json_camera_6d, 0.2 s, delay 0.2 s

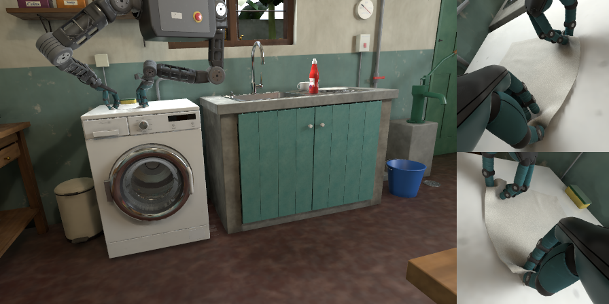R -482 -264 1580, 6 96 27, -68 -16 71, 0, tips 16 41 123, 21 55 125, 4 55 125, -13 51 122. L -661 -256 1584, 6 96 28, -73 23 -65, 18, tips 15 -34 124, 21 -67 125, 4 -66 125, -13 -63 122. Base. Camera 1023, -5 -96 -28
{"right": {"position": [-0.482, -0.264, 1.580], "rotation": [-0.728, 0.225, -0.648, -0.683, -0.161, 0.712], "gripper": 0.000, "thumb": [0.016, 0.041, 0.123], "index": [0.021, 0.055, 0.125], "middle": [0.004, 0.055, 0.125], "ring": [-0.013, 0.051, 0.122]}, "left": {"position": [-0.661, -0.256, 1.584], "rotation": [0.685, 0.167, -0.709, -0.726, 0.230, -0.648], "gripper": 0.018, "thumb": [0.015, -0.034, 0.124], "index": [0.021, -0.067, 0.125], "middle": [0.004, -0.066, 0.125], "ring": [-0.013, -0.063, 0.122]}, "base": [0.000, 0.000, 0.000]}

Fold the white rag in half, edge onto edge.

{"right": {"position": [-0.481, -0.262, 1.580], "rotation": [-0.728, 0.229, -0.647, -0.683, -0.157, 0.713], "gripper": 0.000, "thumb": [0.016, 0.046, 0.122], "index": [0.021, 0.051, 0.123], "middle": [0.004, 0.053, 0.124], "ring": [-0.013, 0.051, 0.122]}, "left": {"position": [-0.661, -0.252, 1.583], "rotation": [0.685, 0.167, -0.709, -0.727, 0.224, -0.649], "gripper": 0.006, "thumb": [0.016, -0.041, 0.122], "index": [0.021, -0.062, 0.124], "middle": [0.004, -0.062, 0.124], "ring": [-0.013, -0.061, 0.122]}, "base": [0.000, 0.000, 0.000]}
